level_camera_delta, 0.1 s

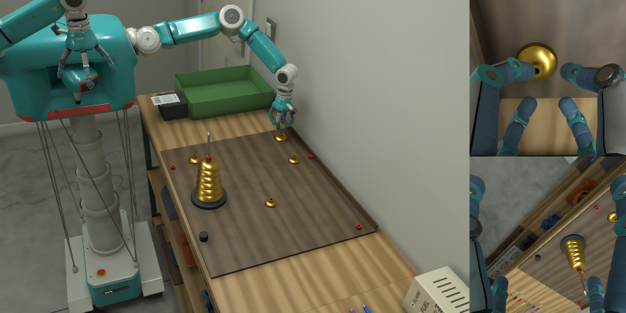R -403 545 1122, 0 100 0, 94 0 33, 126, tips 0 -73 123, 72 0 123, 0 72 123, -72 0 123. L 217 910 1457, -1 100 -1, -41 -2 -91, 35, tips 0 24 124, 25 0 123, 0 -24 123, -24 0 123. Base. Camera 998, 2 60 80, 100 -3 0

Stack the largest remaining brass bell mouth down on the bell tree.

R500500500t500500500m500500500 L508520513502500498500t500500500i500500500m500500500r500500500 B500500500
